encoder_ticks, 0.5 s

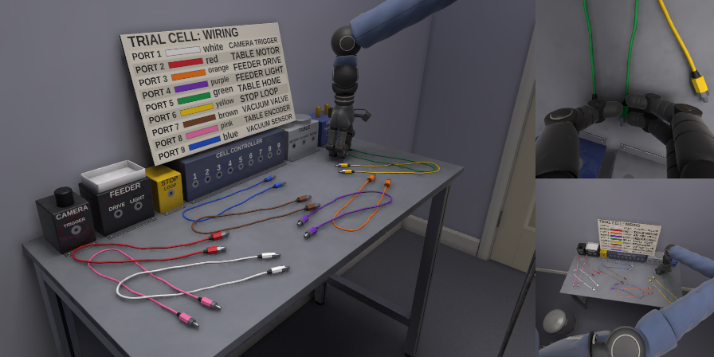R joints 92 79 -122 94 -62 -8 25, 569 -752 5, -1 -11 -99, 17 98 -11, 3, tips 0 -14 159, 15 11 160, -15 12 160. Torso joints 793. Camera 329 552 505, 33 -85 -41, -93 -36 0
3094,2943,656,3113,1343,1959,2329,3,0,-14,159,15,11,160,-15,12,160,793

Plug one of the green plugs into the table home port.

3087,2948,680,3117,1323,1958,2333,0,0,-9,156,15,8,158,-15,9,159,793
